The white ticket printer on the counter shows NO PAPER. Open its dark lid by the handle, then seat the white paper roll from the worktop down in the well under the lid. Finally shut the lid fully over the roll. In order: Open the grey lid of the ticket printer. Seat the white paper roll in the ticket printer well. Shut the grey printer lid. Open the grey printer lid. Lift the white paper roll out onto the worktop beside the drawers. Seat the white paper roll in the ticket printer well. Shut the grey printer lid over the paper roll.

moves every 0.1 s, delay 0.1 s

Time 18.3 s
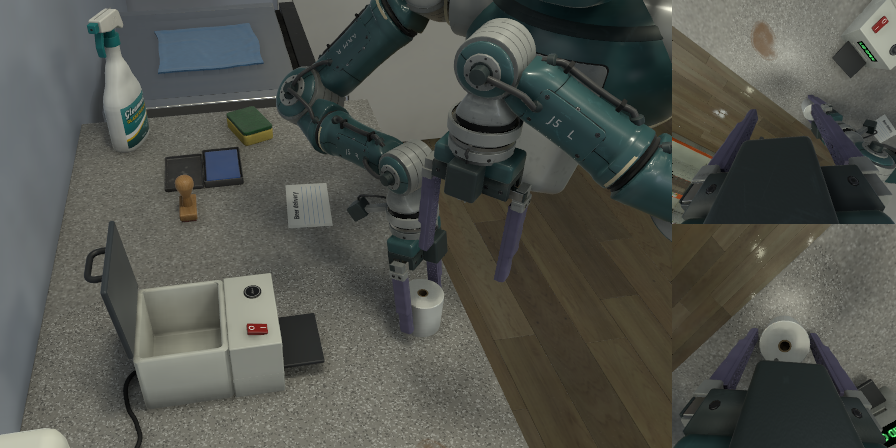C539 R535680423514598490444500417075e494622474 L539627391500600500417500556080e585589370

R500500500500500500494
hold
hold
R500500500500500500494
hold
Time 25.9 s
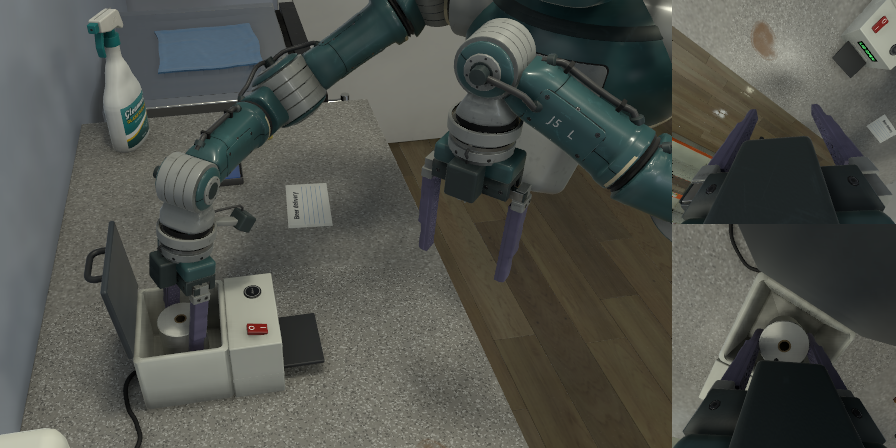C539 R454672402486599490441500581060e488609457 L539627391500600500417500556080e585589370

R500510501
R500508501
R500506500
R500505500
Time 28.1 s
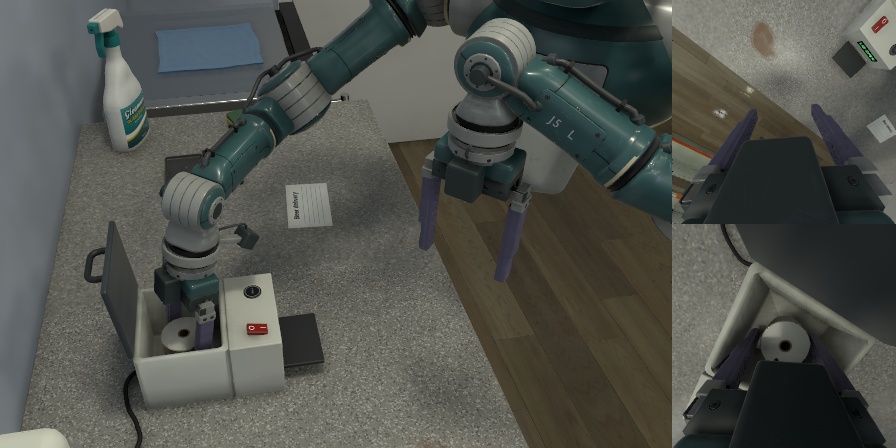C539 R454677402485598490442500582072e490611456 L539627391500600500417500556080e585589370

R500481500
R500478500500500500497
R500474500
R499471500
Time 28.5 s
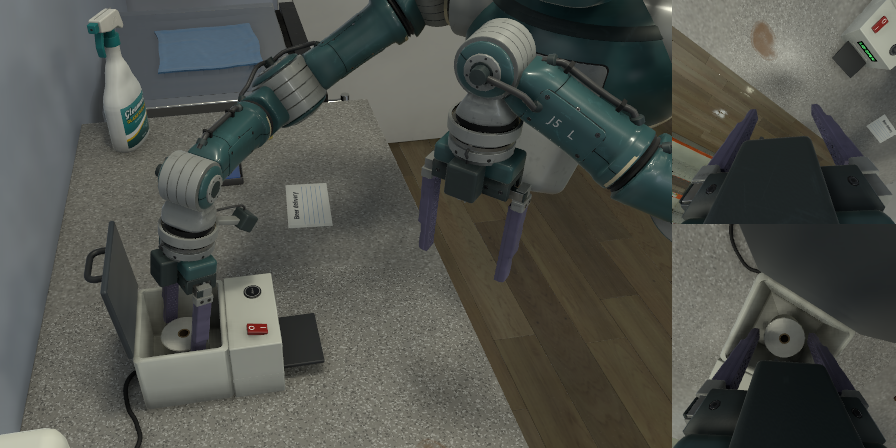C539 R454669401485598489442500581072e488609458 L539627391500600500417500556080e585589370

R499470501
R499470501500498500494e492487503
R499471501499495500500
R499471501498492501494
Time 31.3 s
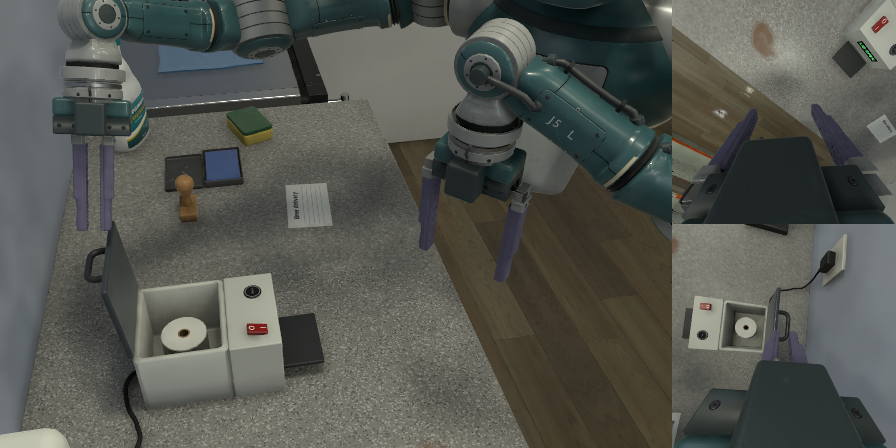C539 R433626403496587451403484481014e478589466 L539627391500600500417500556080e585589371

R496504497
hold
hold
hold
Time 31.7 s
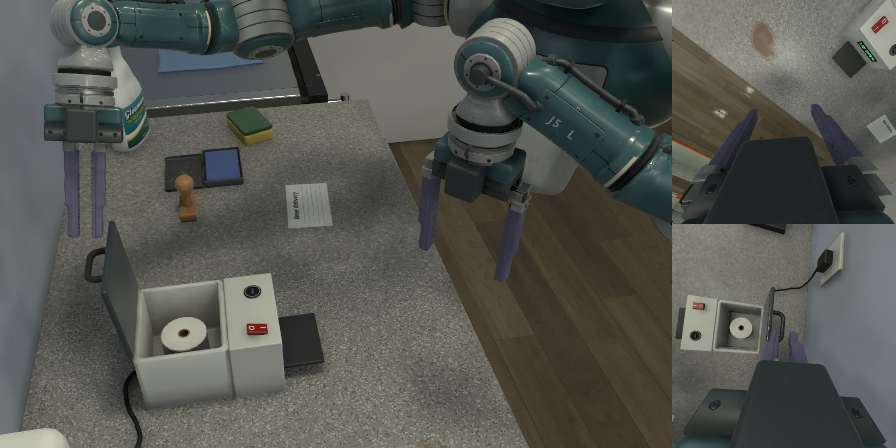C539 R431627402495587451403484481014e479588463 L539627391500600500417500556080e585589371

R500503499
R500506497
R499509495
R499511495
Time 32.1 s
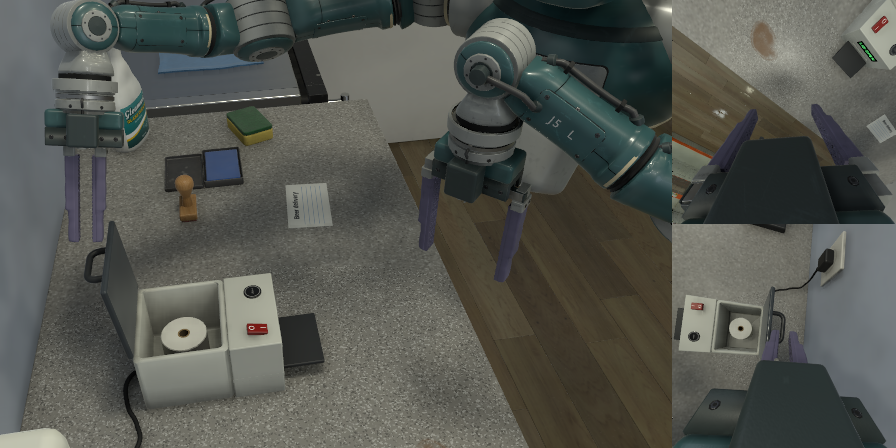C539 R431629401495587451403484481014e479588462 L539627391500600500417500556080e585589371

R499511495
R500512494501501500500
R500511494
R500511494
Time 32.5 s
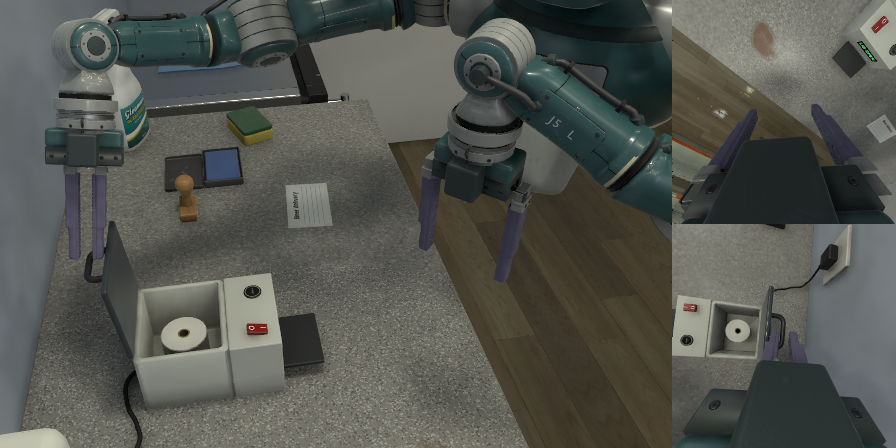C539 R431634399495587452403484482014e480589459 L539627391500600500417500556080e585589371

R499510495500500501500
R499507496
R499504498
hold
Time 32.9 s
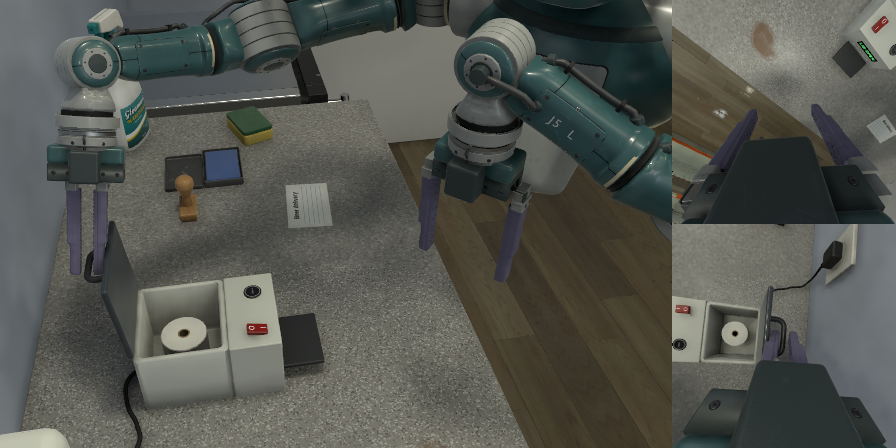C539 R431637397494587452403483482014e481590457 L539627391500600500417500556080e585589371

R500500500
R500500500500500500497
hold
R500500500
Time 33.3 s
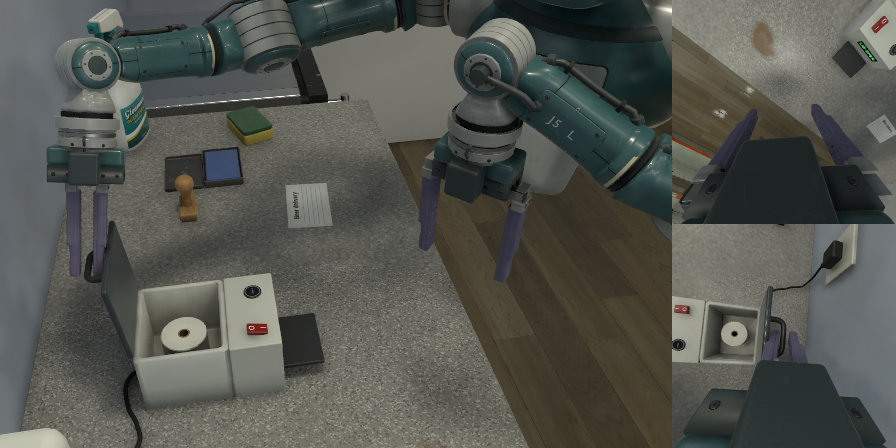C539 R431638397494587452403483482014e481590457 L539627391500600500417500556080e585589371

hold
hold
R500500500500500500497
hold
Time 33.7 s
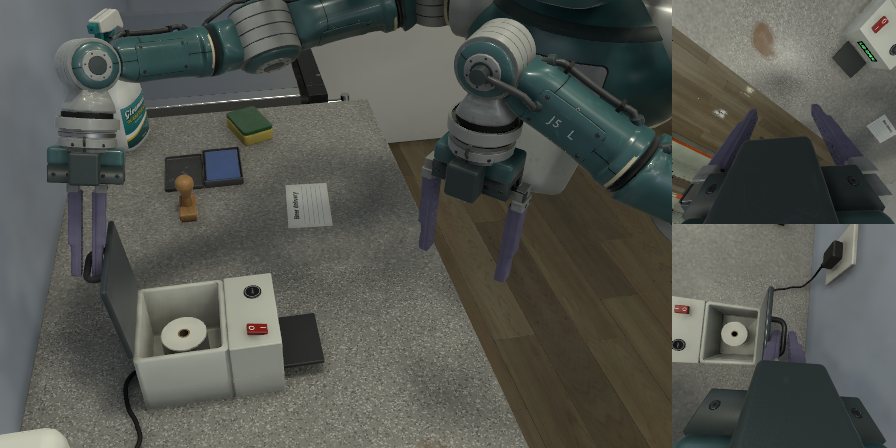C539 R431638397494587452403483482008e481590457 L539627391500600500417500556080e585589371

hold
hold
R500500500500501500497
hold
hold
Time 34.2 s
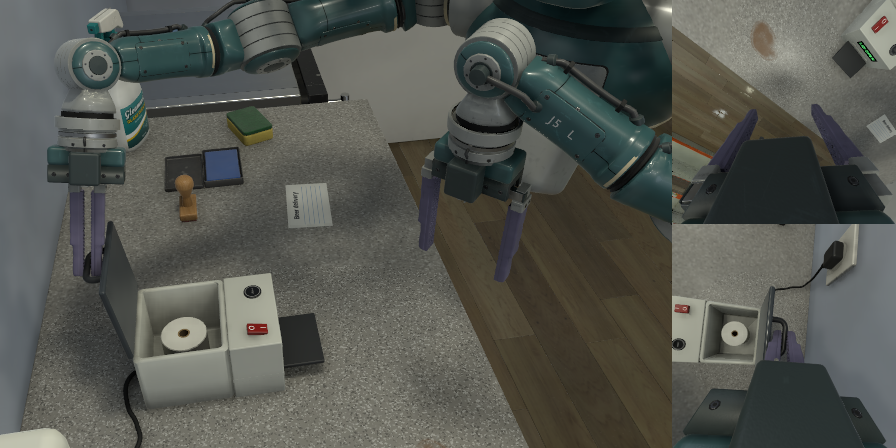C539 R431638397494587452403483481008e481590457 L539627391500600500417500556080e585589371

R501499500
R503499500499502499500
R505498501
R508497502499501500500
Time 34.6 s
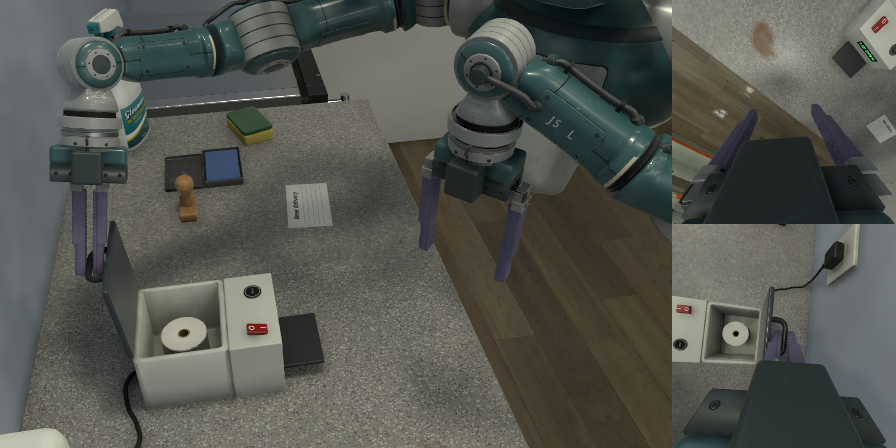C539 R432637397494587452403483482008e481591458 L539627391500600500417500556080e585589371

R511497502
R513498502499501500500
R516499503499502500500
R518500503499502500500
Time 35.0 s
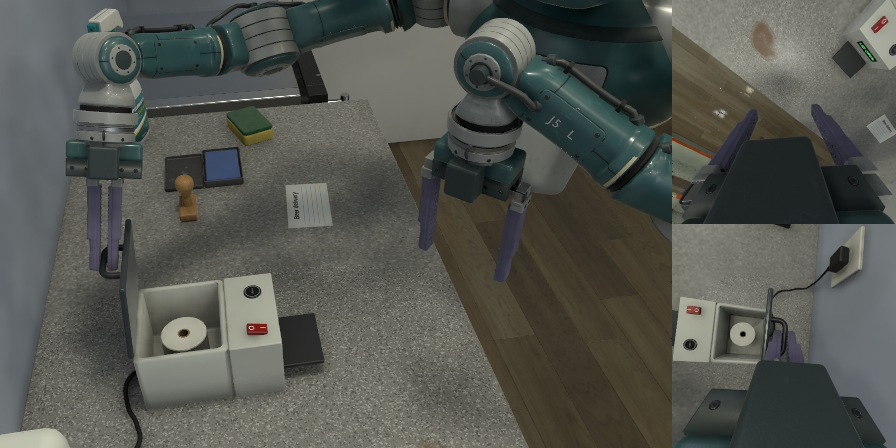C539 R437636398493587452404482481008e480595464 L539627391500600500417500556080e585589371

R519502503499501500500
R519504503498501500500
R519505503498501500500
R519507503499501500500e501503518
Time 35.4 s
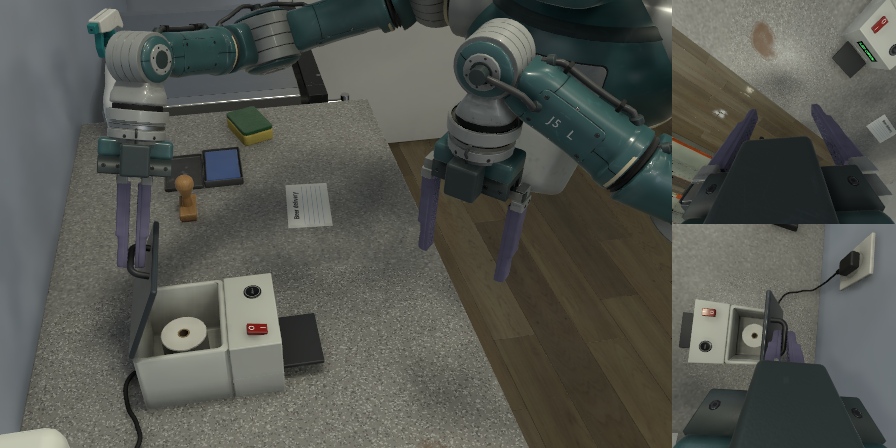C539 R444637400491587451404480482008e480599473 L539627391500600500417500556080e585589371

R518508503499501500500
R518510502499501501500
R517511502
R516512501
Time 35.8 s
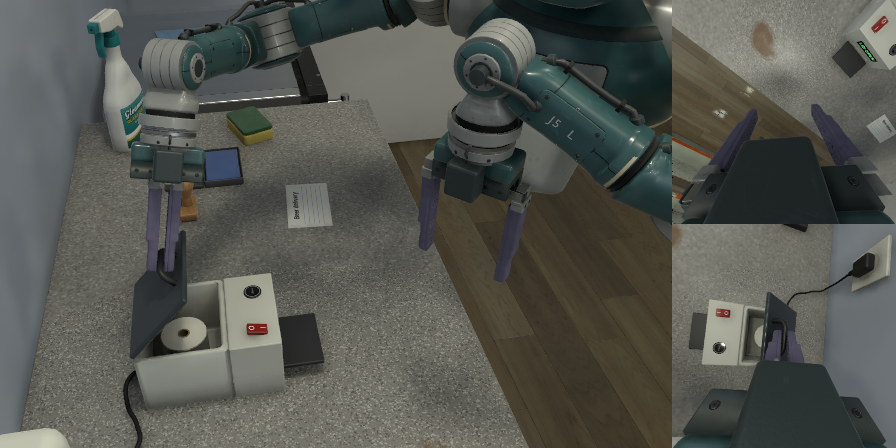C539 R452640401489586451404477481008e481600480 L539627391500600500417500556080e585589370

R514513501499502500500
R513513501499501501500
R511513500
R509513500499501500500
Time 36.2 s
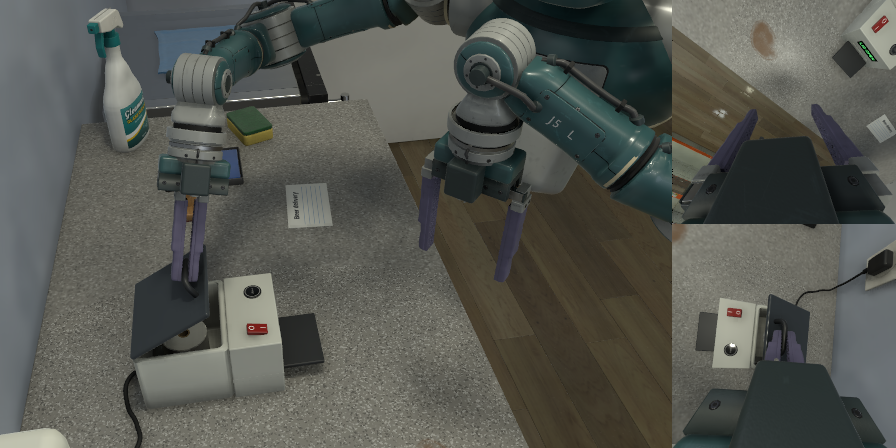C539 R458645402488586451405476482008e482602484 L539627391500600500417500556080e585589370

R508514499
R507513499
R505512499
R505511499
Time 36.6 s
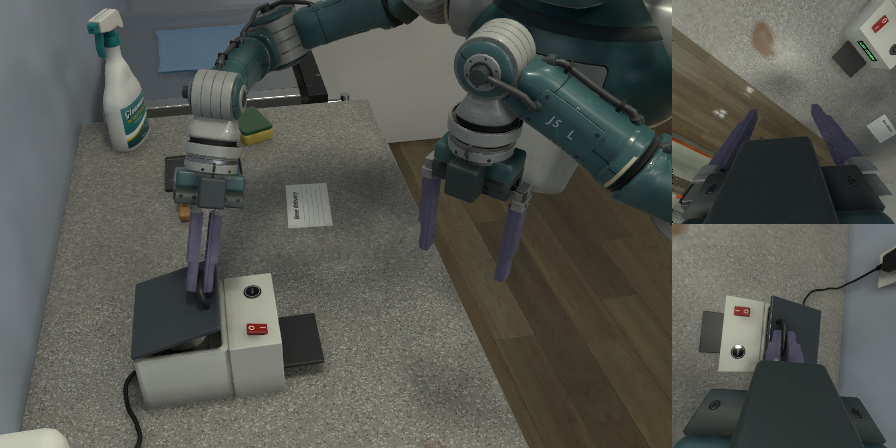C539 R462650403488586451405476482008e483603486 L539627391500600500417500556080e585589371

R503509499
R503508498
R502508498
R502507498
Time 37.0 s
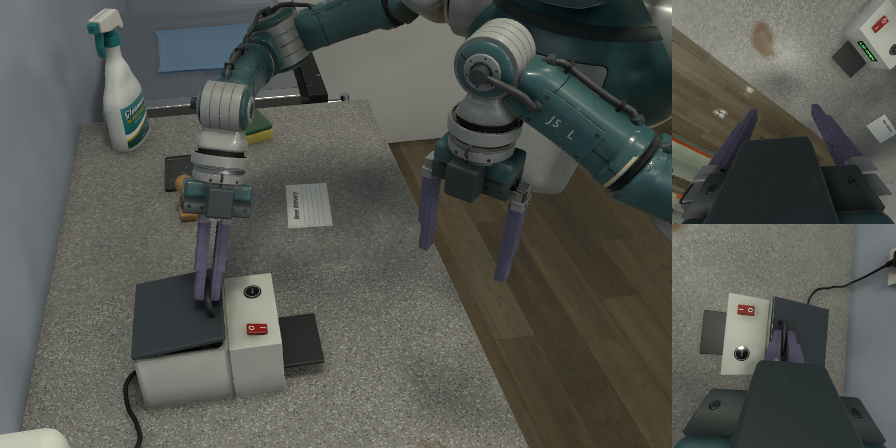C539 R463654403488586451405476482008e483604487 L539627391500600500417500556080e585589371

R501506498
R500504498
hold
R499501498
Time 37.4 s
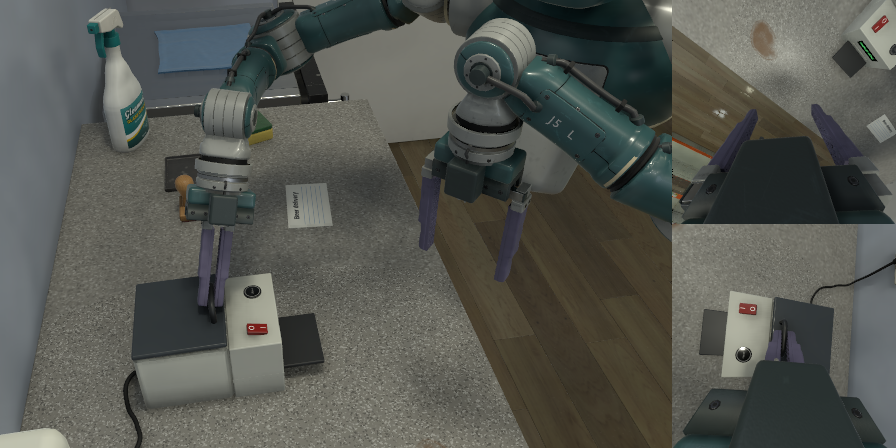C539 R464656403488586451405476482008e484605487 L539627391500600500417500556080e585589371

hold
hold
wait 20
R498497498
R498494498498500500500
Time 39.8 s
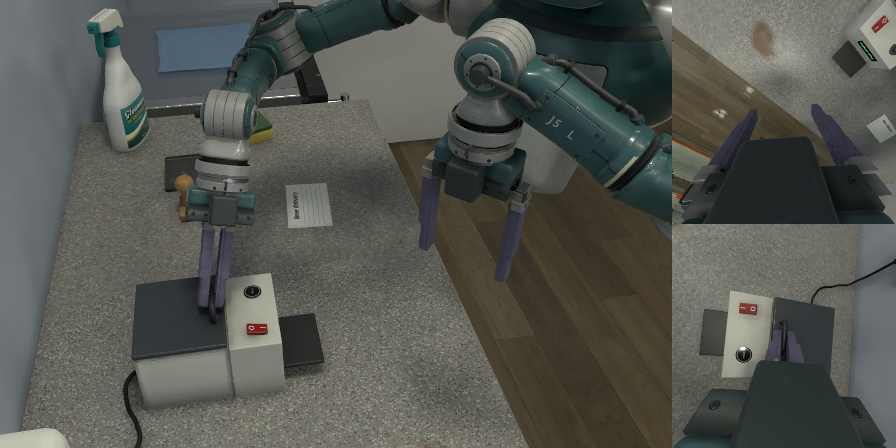C539 R464657403488586451404476482007e484606487 L539627391500600500417500556080e585589370

R497491498
R496489498
R494487497
R493486497
